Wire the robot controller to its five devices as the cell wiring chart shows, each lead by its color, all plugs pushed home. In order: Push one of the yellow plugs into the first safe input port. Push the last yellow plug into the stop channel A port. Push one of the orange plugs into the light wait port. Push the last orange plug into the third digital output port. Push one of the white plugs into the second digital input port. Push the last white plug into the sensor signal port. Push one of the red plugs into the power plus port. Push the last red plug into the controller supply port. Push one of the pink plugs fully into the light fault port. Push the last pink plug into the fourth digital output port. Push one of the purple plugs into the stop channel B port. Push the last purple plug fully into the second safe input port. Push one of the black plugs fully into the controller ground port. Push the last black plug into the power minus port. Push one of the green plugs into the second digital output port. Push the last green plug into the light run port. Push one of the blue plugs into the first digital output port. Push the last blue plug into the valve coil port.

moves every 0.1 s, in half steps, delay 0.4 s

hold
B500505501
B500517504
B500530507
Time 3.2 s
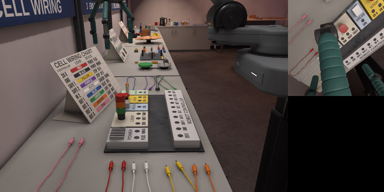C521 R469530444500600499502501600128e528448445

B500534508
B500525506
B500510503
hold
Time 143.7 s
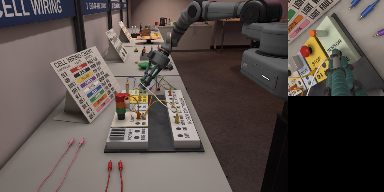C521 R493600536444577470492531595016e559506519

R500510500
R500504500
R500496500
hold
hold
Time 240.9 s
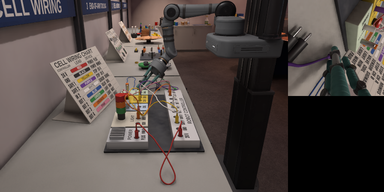C521 R489611561436558449531459414028e539510598

R500512498502500498490
R503510496502500498490
R505508493501498496496
hold
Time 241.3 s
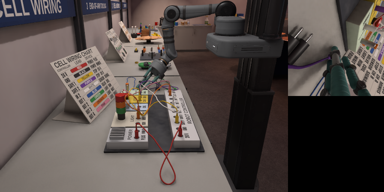C521 R489612561435556449532459415028e539511598

R503506494500498498492
R503506494500498498492
R503506494500500498492
hold
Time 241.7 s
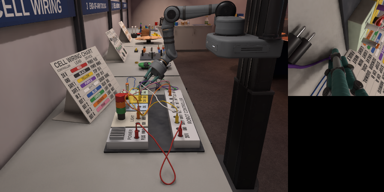C521 R489612561435557449531459414016e539512598

hold
R503506494
hold
hold
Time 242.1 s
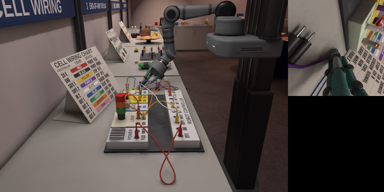C521 R489612561435557450531459414016e539511598

R504494490501498494500
R506480487503496492500
R502458488508494491500
R502442488512490490500
R503430484520486489500
R503424480526482490500
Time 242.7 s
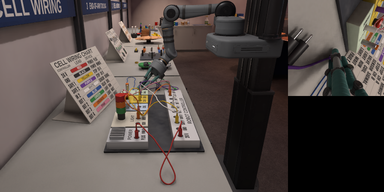C521 R489611560437559449531459414016e538510598

R506424477528478492500
R508428473527476494500
R507434469527476496500
R506438464527476498500
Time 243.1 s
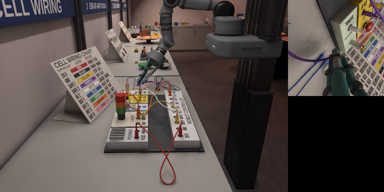C521 R490596556447570453537469412016e537485590

R507444459526476500500
R508450453526474500500
R511460447524474500500
R513468445524474502500
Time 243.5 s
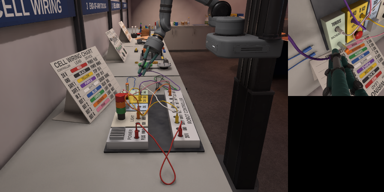C521 R491582551456580459550484415016e540469582

R517478444524472502500
R519486444522472500500
R521492447523474498500
R523498447524474500500
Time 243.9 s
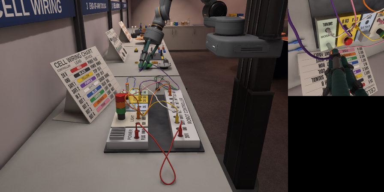C521 R494572540462587467566500424016e545456571

R523500447524474500500
R523500447522472502500
R520502449522472502500
R520502449522474502500
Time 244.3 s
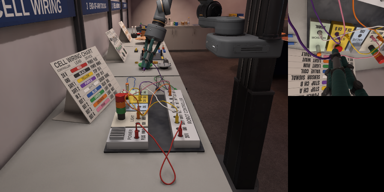C521 R499569526469592477581513443016e548450556

R520502449524474504500
R520502449524472504500
R523500447522472504500
R523500447522474504500
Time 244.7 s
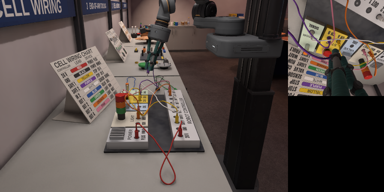C521 R503569516471595486590521462016e547448547

R522502449523474506500
R523502447523474506500
R525500447523474506500
R525500447523474506500
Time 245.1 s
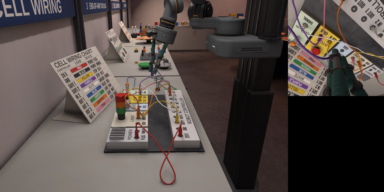C521 R508570504471596496595529486016e547448532

R527502444523474506500
R528504442523474506500
R528506440523474506500
R530508438523476506500
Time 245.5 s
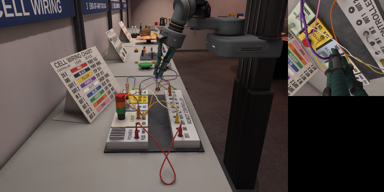C521 R514570493466594507594533510016e549449516

R533516434525476508500
R534528430525478508500
R532546430523484506500
R529560436517490505500
